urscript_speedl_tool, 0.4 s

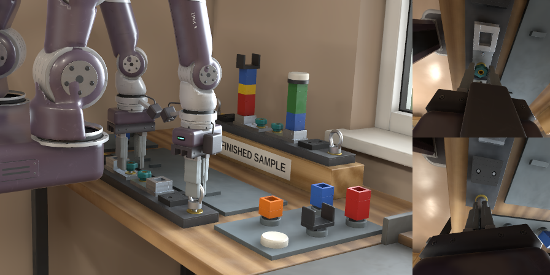R -6 383 1251, 0 100 0, 60 0 80, 8. L -153 395 1475, 0 100 0, 87 0 49, 31. Base. Camera 448, 1 22 98, 100 -4 0

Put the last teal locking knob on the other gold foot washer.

speedl(in_tool([0.001, -0.002, 0.000, 0.01, 0.00, 2.18]), a=5) # right
rq_move(255) # right
speedl(in_tool([0.001, -0.002, -0.001, -0.01, 0.00, 2.09]), a=5) # left
rq_move(252) # left
set_base([0.000, 0.000, 0.000])
